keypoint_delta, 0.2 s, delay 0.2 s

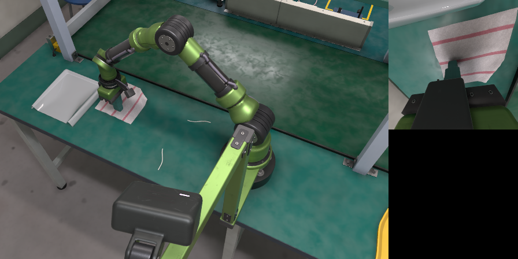R -279 948 794, -1 100 0, 47 0 88, 0. Camera 1716, -1 81 59, 100 1 0

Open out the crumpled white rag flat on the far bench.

R482506452501500495505500504
